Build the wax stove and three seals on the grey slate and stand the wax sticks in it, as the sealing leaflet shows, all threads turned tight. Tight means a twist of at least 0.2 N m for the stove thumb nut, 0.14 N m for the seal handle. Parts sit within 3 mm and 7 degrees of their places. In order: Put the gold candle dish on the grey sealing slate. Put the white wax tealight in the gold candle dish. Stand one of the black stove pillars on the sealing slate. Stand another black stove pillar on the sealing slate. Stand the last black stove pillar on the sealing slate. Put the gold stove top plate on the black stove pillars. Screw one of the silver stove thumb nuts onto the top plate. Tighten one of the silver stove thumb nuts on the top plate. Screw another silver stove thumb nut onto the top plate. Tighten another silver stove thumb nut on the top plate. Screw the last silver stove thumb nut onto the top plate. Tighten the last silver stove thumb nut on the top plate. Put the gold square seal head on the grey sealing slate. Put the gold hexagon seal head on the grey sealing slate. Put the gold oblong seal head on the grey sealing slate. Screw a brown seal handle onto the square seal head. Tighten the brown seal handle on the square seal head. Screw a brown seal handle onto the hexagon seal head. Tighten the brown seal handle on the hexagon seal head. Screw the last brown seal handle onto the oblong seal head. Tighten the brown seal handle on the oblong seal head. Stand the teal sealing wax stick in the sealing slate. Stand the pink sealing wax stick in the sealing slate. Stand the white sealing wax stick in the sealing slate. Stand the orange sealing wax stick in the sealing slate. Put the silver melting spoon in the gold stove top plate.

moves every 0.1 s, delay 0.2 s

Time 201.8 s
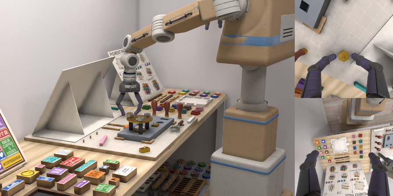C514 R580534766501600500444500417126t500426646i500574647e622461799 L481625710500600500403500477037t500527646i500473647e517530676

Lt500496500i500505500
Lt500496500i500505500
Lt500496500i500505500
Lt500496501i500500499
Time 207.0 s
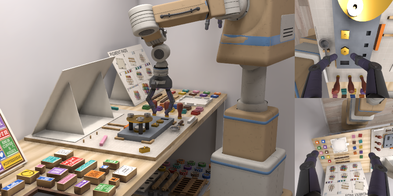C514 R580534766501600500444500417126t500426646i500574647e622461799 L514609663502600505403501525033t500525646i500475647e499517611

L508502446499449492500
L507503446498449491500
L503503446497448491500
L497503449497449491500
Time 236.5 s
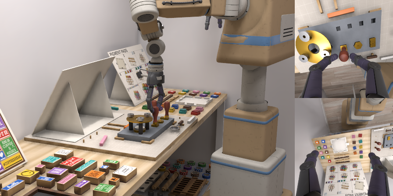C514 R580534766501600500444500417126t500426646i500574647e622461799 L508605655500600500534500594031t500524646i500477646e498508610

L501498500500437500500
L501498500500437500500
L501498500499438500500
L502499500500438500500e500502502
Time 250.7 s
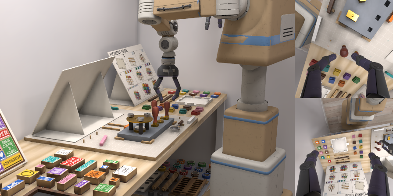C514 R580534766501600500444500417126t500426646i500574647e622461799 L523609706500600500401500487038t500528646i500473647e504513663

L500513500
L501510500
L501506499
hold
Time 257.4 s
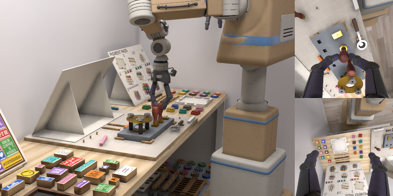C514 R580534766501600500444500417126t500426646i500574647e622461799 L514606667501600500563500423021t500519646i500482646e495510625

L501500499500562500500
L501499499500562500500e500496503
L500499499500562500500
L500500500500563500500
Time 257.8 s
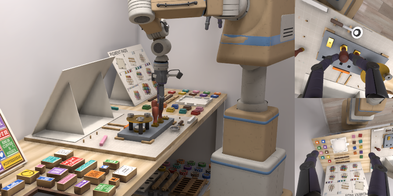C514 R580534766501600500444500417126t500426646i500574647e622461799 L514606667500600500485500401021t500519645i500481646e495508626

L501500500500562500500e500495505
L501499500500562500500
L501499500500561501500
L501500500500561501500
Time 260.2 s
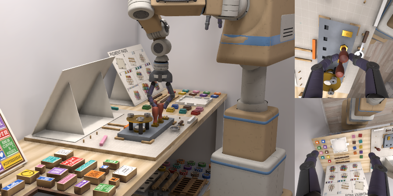C514 R580534766501600500444500417126t500426646i500574647e622461799 L514606667500600500599500486021t500519645i500481646e495505628

Lt500497499i500506499
L501499500500498500500t500501500i500499500
L502500500500496500500t500503500i500497500
L502500500500490500500t500503500i500497500
L501499500500471500500
L501497499500451500500t500501500
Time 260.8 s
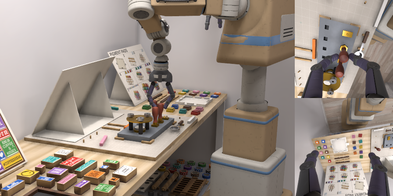C514 R580534766501600500444500417126t500426646i500574647e622461799 L514607667500600500600500492027t500522645i500478647e495506628

L501497499500441500500i500498500e500500499
L501497500500438500500t500501500
L500497501500438500500
L501498500500438500500t500502501
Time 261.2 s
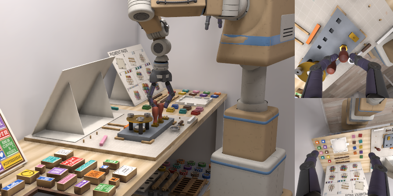C514 R580534766501600500444500417126t500426646i500574647e622461799 L514606667500600501577499564030t500523645i500476647e495506627

L501498499500438500500
L501498499500437500500
L501499499499437500500e500502502
L501499500499438500500
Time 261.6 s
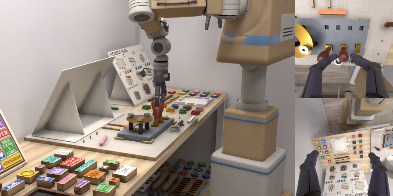C514 R580534766501600500444500417126t500426646i500574647e622461799 L514606667500600501511499599032t500525646i500476647e495509625

L501498501500437500500
L501498500500438500500
L501498499500438500500e500501499
L501498499500437500500
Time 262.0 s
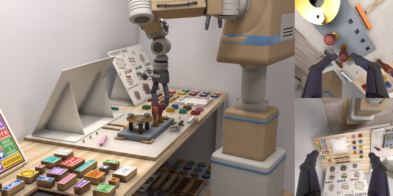C514 R580534766501600500444500417126t500426646i500574647e622461799 L514606667500600501430500571032t500525646i500476647e496510624

L501498500500438500500
L502498500500437500500
L501498500499437500500
L501498500500438500500
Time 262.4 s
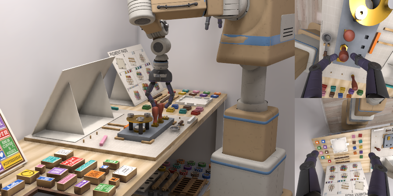C514 R580534766501600500444500417126t500426646i500574647e622461799 L514605667500600501402500479032t500525646i500476647e496511624

L501499500500438500500e500501501
L501499500500438500500
L501499500500438500500
L501499500500437500500e499495502
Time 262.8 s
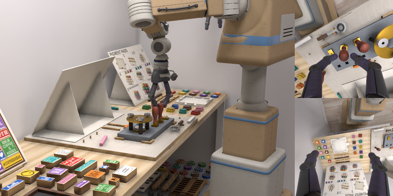C514 R580534766501600500444500417126t500426646i500574647e622461799 L514605667500600500453500412032t500525646i500476647e496512624

L502499499500438500500
L501498500500437500500
L502499500500438500500
L501499500500442500500e500502500
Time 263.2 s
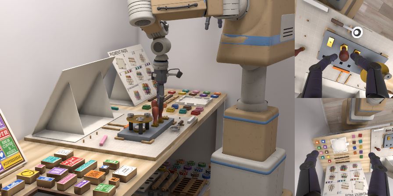C514 R580534766501600500444500417126t500426646i500574647e622461799 L514605667500600500529500404032t500525646i500476647e496512624

L501499499500463500500
L501499499500484500500
hold
hold
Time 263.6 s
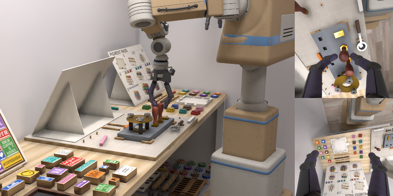C514 R580534766501600500444500417126t500426646i500574647e622461799 L514605667500600500582500443032t500525646i500476647e496513623

L501498500t500494500i500506500
hold
Lt500494500i500506500
Lt500498499i500502499
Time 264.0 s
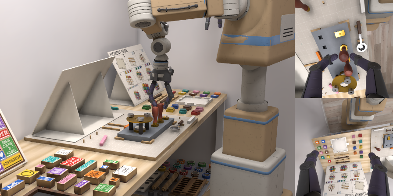C514 R580534766501600500444500417126t500426646i500574647e622461799 L514605667500600500582500443024t500520647i500480647e496513623

Lt500494498i500509497
Lt500488495i500517493
L501499500500504500500t500485494i500522491
L501499500500525500500
L502498500500547500500
L502498500500560500500
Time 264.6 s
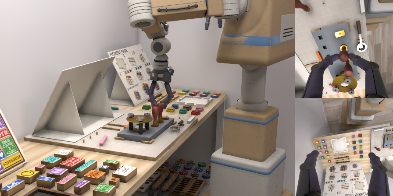C514 R580534766501600500444500417126t500426646i500574647e622461799 L514606667500600500574500432021t500519646i500481646e496513624

L501499500500563500500e499496502
L501499500500563500500
L501498500500563500500e499494503
L501498500500564500500
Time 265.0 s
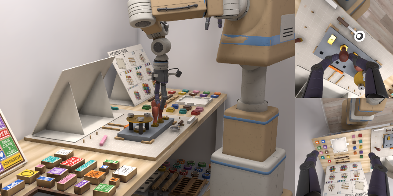C514 R580534766501600500444500417126t500426646i500574647e622461799 L514606667500600500508500400021t500519646i500481646e496511624

L501499500500564500500
L501499499500564500500e499494502
L501498499500562500500
L501498500500563500500
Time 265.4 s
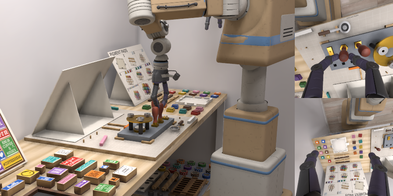C514 R580534766501600500444500417126t500426646i500574647e622461799 L514606667500600500427500432021t500519646i500481646e495510625

L501499500500563500500
L501499500500564500500
L501498500500562500500e499494503
L501498500501564500500
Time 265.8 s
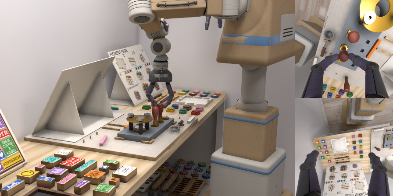C514 R580534766501600500444500417126t500426646i500574647e622461799 L514606667500600500401500514021t500519646i500481646e495508626

L501499499501564500500
L501499500500563501500e499495504
L501498500500564501500
L501498500500562500500
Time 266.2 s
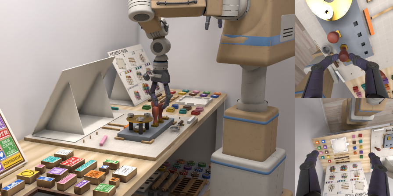C514 R580534766501600500444500417126t500426646i500574647e622461799 L514606667500600500460500592021t500519646i500481646e495506627

L501499500500562500500e499495503
L501499500500563500500
L501499500500562500500
Re499501500 L501499500501564500500e500502498
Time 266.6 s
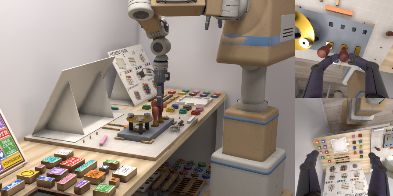C514 R580534766501600500444500417126t500426646i500574647e622461799 L514606667500600500535500594021t500519646i500481646e495504628

L501499500501563500500
L501499499500564500500
L501499499500558500500
L501499500500538500500
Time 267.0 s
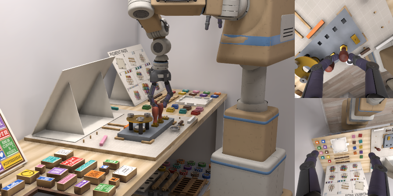C514 R580534766501600500444500417126t500426646i500574647e622461799 L514606667500600500598500520021t500519646i500481646e495504628

L501499500500516500500
hold
hold
L501499500500499500500t500489496i500516494
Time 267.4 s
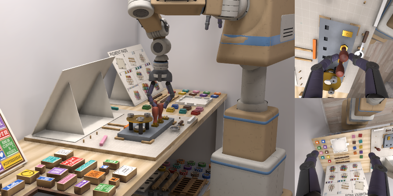C514 R580534766501600500444500417126t500426646i500574647e622461799 L514606667500600500599500485021t500519646i500481646e495504628

L501499500500498500500t500496499i500506499
L501498500500496500500t500501500i500499500
L501498499500491500500t500503500i500497500
L501499499500471500500t500504500i500496500
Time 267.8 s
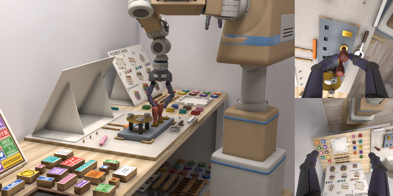C514 R580534766501600500444500417126t500426646i500574647e622461799 L514606667500600500599500488023t500520646i500480647e495504628

L502499500500451500500
L501498500500441501500i500498500
L501497500500437501500e499502498
L501498499500437500500t500501500
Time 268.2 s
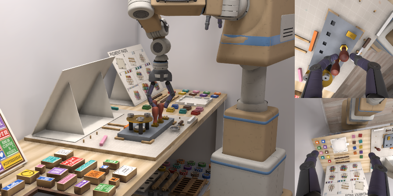C514 R580534766501600500444500417126t500426646i500574647e622461799 L514606667500600500590500544031t500524646i500477647e495506627

L501498500500437500500
L501498500500438500500
L502498500500439500500e500502500
L502499499500437500500
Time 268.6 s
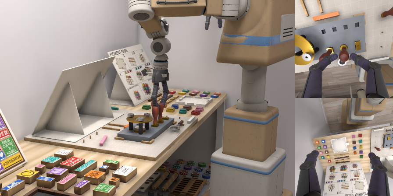C514 R580534766501600500444500417126t500426646i500574647e622461799 L514605667500600500522500598032t500525646i500476647e495507626

L501499500500437500500
L501499500500437500500
L501499500500439500500e500503500
L501498499500437500500
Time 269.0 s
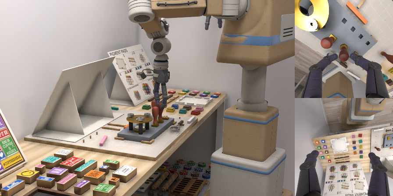C514 R580534766501600500444500417126t500426646i500574647e622461799 L514605667500600501447500585032t500525646i500476647e495509625

L501498500500437500500
L501499500500438500500
L501499500500438500500e500502501
L501499499499438500500
